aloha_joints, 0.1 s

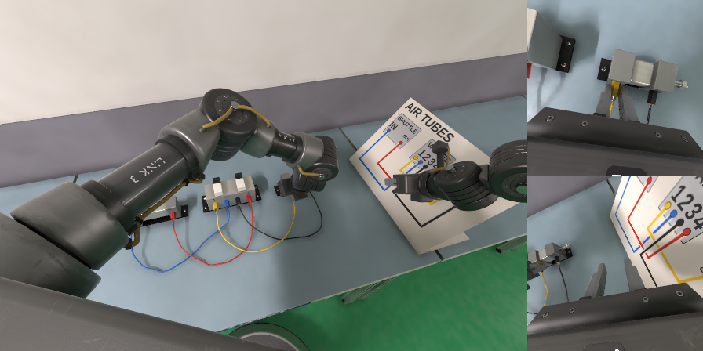R joints 101 49 -122 117 -35 -34 -51, 593 -276 176, 64 17 -75, 26 -97 0, 32. L joints 86 -12 -122 68 -69 -18 21, 597 18 50, 41 21 -89, 45 -89 0, 14. Torso joints 778. Base. Head 12 50. Camera 127 16 670, 64 13 -76, 20 -98 0
[1.506, -0.215, -2.127, 1.189, -1.208, -0.319, 0.375, 0.13, 1.757, 0.863, -2.122, 2.042, -0.614, -0.591, -0.884, 0.29, 0.778, 0.000, 0.000, 0.000, 0.201, 0.864]

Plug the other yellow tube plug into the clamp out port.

[1.508, -0.213, -2.123, 1.195, -1.213, -0.312, 0.377, 0.24, 1.758, 0.864, -2.123, 2.045, -0.614, -0.592, -0.883, 0.29, 0.778, 0.000, 0.000, 0.000, 0.200, 0.864]
